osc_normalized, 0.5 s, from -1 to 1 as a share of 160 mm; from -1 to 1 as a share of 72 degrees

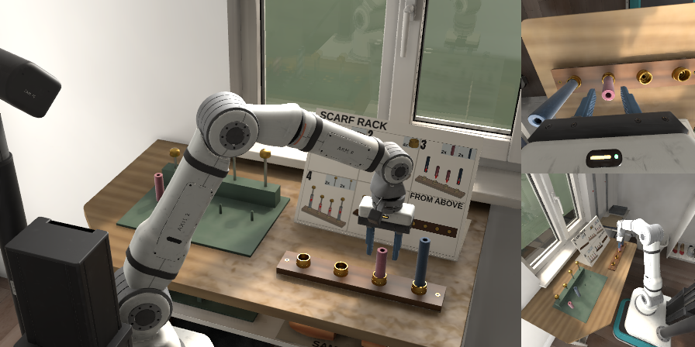R 397 -417 105, 0 0 -100, 1 100 0, 46. Base. Camera -860 -609 1038, 81 31 -51, 35 -94 -1

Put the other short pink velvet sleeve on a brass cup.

[0.059, 0.381, 0.264, 0.000, 0.000, 0.000, 0.17, 0.000, 0.000, 0.000]
